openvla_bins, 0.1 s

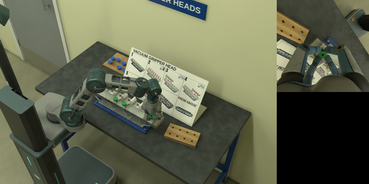R 73 135 1855, -1 60 80, -79 -49 36, 23, tips 0 -21 157, 20 0 157, 0 21 157, -21 0 157. Base. Camera 1579, -3 -70 -71

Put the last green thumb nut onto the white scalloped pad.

128 129 129 128 128 128 12 128 128 128 128 128 128 128 128 128 128 128 128 128 128 128
